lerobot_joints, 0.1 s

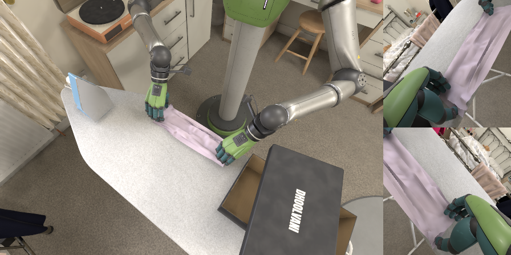R joints 53 37 -66 98 37 -65 44, 592 -116 894, 1 1 -100, 96 27 1, 50, tips 15 14 124, 21 79 126, 4 79 125, -13 79 122, -27 81 109. L joints 45 39 -47 89 56 -60 -1, 617 186 895, 2 -2 -100, -82 57 -3, 40, tips 15 -19 125, 21 -74 125, 4 -74 126, -12 -74 122, -27 -76 109. Camera 900 217 1588, -39 -25 -89, -51 86 -2
{"right_j1.pos": 53.3, "right_j2.pos": 36.6, "right_j3.pos": -65.8, "right_j4.pos": 98.5, "right_j5.pos": 36.9, "right_j6.pos": -65.3, "right_j7.pos": 43.7, "right_grip.pos": 52, "right_thumb_x.pos": 15.0, "right_thumb_y.pos": 14.0, "right_thumb_z.pos": 124.2, "right_index_x.pos": 21.1, "right_index_y.pos": 79.2, "right_index_z.pos": 125.6, "right_middle_x.pos": 4.1, "right_middle_y.pos": 79.2, "right_middle_z.pos": 125.3, "right_ring_x.pos": -12.7, "right_ring_y.pos": 79.1, "right_ring_z.pos": 121.7, "right_little_x.pos": -27.5, "right_little_y.pos": 81.3, "right_little_z.pos": 109.3, "left_j1.pos": 44.5, "left_j2.pos": 39.1, "left_j3.pos": -46.9, "left_j4.pos": 89.4, "left_j5.pos": 56.5, "left_j6.pos": -59.5, "left_j7.pos": -0.5, "left_grip.pos": 41, "left_thumb_x.pos": 15.3, "left_thumb_y.pos": -19.3, "left_thumb_z.pos": 124.8, "left_index_x.pos": 20.7, "left_index_y.pos": -74.0, "left_index_z.pos": 125.0, "left_middle_x.pos": 4.1, "left_middle_y.pos": -73.6, "left_middle_z.pos": 125.8, "left_ring_x.pos": -12.5, "left_ring_y.pos": -74.1, "left_ring_z.pos": 121.6, "left_little_x.pos": -27.0, "left_little_y.pos": -75.7, "left_little_z.pos": 109.2}

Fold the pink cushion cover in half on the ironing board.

{"right_j1.pos": 53.1, "right_j2.pos": 36.6, "right_j3.pos": -65.9, "right_j4.pos": 98.3, "right_j5.pos": 36.9, "right_j6.pos": -65.2, "right_j7.pos": 43.7, "right_grip.pos": 53, "right_thumb_x.pos": 15.0, "right_thumb_y.pos": 12.9, "right_thumb_z.pos": 124.3, "right_index_x.pos": 21.0, "right_index_y.pos": 79.0, "right_index_z.pos": 125.6, "right_middle_x.pos": 4.1, "right_middle_y.pos": 78.0, "right_middle_z.pos": 125.3, "right_ring_x.pos": -12.6, "right_ring_y.pos": 79.4, "right_ring_z.pos": 121.7, "right_little_x.pos": -27.4, "right_little_y.pos": 81.5, "right_little_z.pos": 109.3, "left_j1.pos": 44.7, "left_j2.pos": 38.8, "left_j3.pos": -47.2, "left_j4.pos": 88.9, "left_j5.pos": 56.1, "left_j6.pos": -60.0, "left_j7.pos": -0.2, "left_grip.pos": 40, "left_thumb_x.pos": 14.3, "left_thumb_y.pos": -20.3, "left_thumb_z.pos": 123.8, "left_index_x.pos": 20.8, "left_index_y.pos": -74.1, "left_index_z.pos": 125.0, "left_middle_x.pos": 4.1, "left_middle_y.pos": -74.5, "left_middle_z.pos": 125.3, "left_ring_x.pos": -12.4, "left_ring_y.pos": -75.2, "left_ring_z.pos": 121.6, "left_little_x.pos": -27.5, "left_little_y.pos": -76.7, "left_little_z.pos": 109.2}
